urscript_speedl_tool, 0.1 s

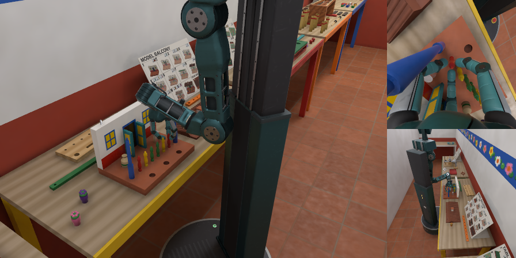R -102 687 1063, 19 98 7, -14 10 -99, 19, tips 0 -18 153, 16 9 153, -15 9 152. Base. Camera 774, 0 53 85, 100 0 0

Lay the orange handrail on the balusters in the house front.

speedl(in_tool([0.004, -0.018, -0.085, 0.01, -0.01, -0.04]), a=5)
rq_move(222)
set_thumb([0.000, 0.000, 0.000])
set_index([0.000, 0.000, 0.000])
set_middle([0.000, 0.000, 0.000])
set_base([0.000, 0.000, 0.00])
